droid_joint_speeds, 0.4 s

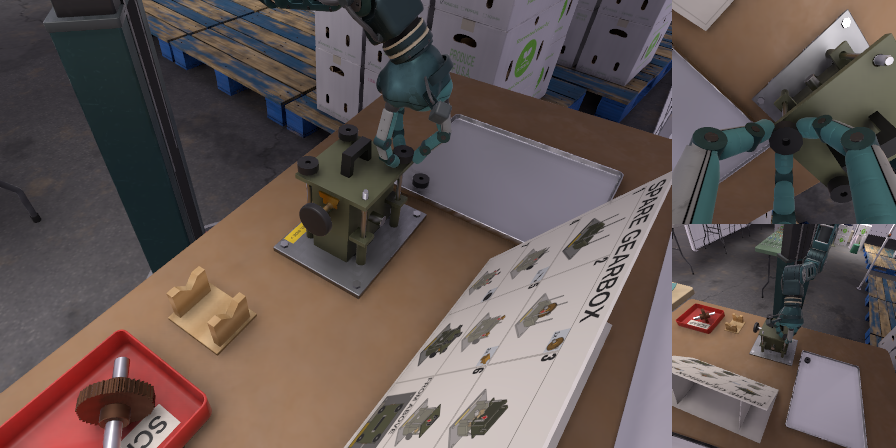R joints 60 13 90 21 -69 148, 333 -358 162, 0 0 -100, -88 48 0, 23, tips 0 -19 152, 19 11 152, -16 9 152. Torso joints 817. Base. Camera 120 -893 571, 14 69 -70, 98 -19 1

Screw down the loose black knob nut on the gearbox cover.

[-0.12, -0.05, 0.06, -0.50, 0.17, 0.79, 0.94, 0.000, 0.000, 0.000, 0.000, 0.000, 0.000, 0.000, 0.000, 0.000, 0.000, 0.000, 0.000, 0.000]
